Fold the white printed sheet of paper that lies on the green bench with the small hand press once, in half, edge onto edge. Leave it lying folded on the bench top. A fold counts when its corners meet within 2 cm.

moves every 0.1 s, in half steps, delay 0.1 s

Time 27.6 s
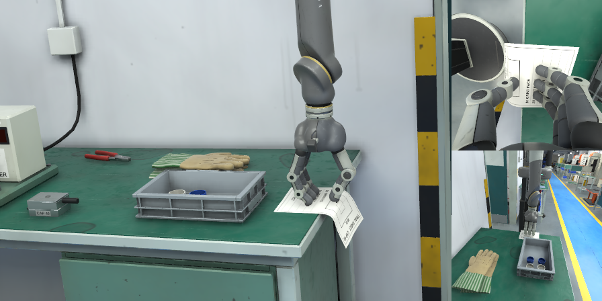C516 R540642650493600503407492535029t500472676i530525678m500525678r470525678e552475657

R510518499510500528500e523548600
R508518498511500530500e520560584
R506518498511500530500e515570566
R506518498511500530500m500502501
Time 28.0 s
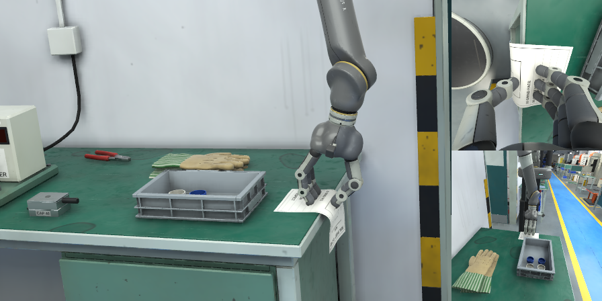C516 R542644649469594512412467533030t500472676i530526678m500526678r470525678e557486676

R503518497511500530500
R503518497511500532500r500500499
R502518499511500532500
R502516499511500532500
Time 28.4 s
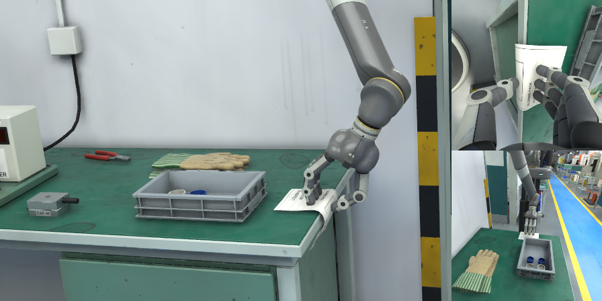C516 R542646649447583520423444529030t500473676i530526679m500526678r470526678e558504682

R499514498510500528500i500498499
R501508498507500517500t500504499i500496499m500498500r500498500
R504504499504500507500t500505499m500497499
R504502499501500504500t500506499i500495499m500496499r500497500
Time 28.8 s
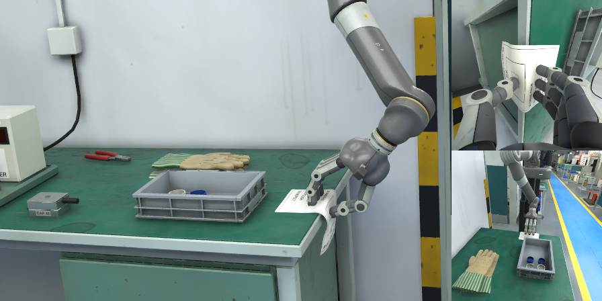C516 R543647649436573524432432526029t500474675i530526678m500526678r470525678e560517685

R504500499501500504500t500506499i500495499m500496499r500496500
R504500499501500504500t500506498i500495499m500496499r500496499
R504498499501500504500t500506498i500495499m500495499r500495499
Rt500506498i500495499r500495499
